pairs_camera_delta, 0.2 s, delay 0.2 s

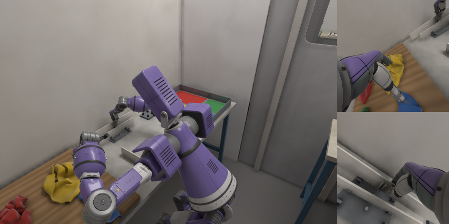R -398 76 1572, 2 85 52, -80 -30 52, 0, tips 15 39 124, 19 53 125, 4 53 125, -12 52 121. L -400 244 1030, 2 85 52, 82 28 -49, 96, tips 15 12 123, 21 -106 124, 4 -106 125, -13 -107 122. Base. Camera 1760, -2 -85 -52

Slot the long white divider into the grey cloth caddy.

R: position x=+12 y=-43 z=-34 rotation rx=+0.0 ry=+0.2 rz=+0.2 grip=+1 thumb thumb_x=+5 thumb_y=+35 thumb_z=-19 index index_x=+1 index_y=-21 index_z=-11 middle middle_x=+1 middle_y=-11 middle_z=-6 ring ring_x=+0 ring_y=-3 ring_z=-1 | L: position x=+0 y=+0 z=+0 | base forward=+0 left=+0 turn_left=+0.0
